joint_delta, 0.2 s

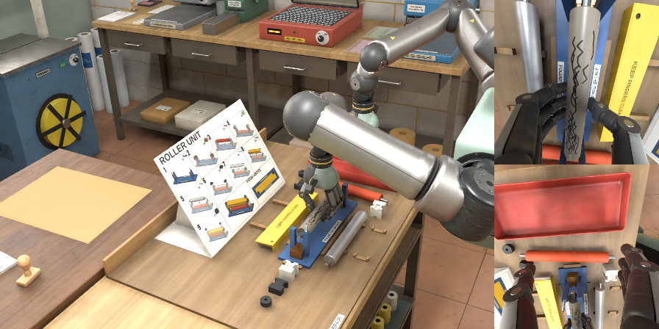R joints 130 44 -125 119 -72 21 -21, 468 -242 992, 0 0 -100, -100 0 0, 126, tips 0 -75 145, 23 75 146, 0 73 147, -23 74 146. L joints 114 9 -114 101 -66 19 1, 485 2 938, 0 0 -100, 100 0 0, 24, tips 0 22 144, 23 -20 147, 0 -20 147, -23 -20 146. Torso joints 700. Base. Camera -54 1201 1825, 47 -73 -49, -86 -51 -5

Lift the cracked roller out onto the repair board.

R500500500500500499500500t500500500i500500500m500500500r500500500 L527504518498480531495485t500467483i500520493m500520492r500519493 B500500500
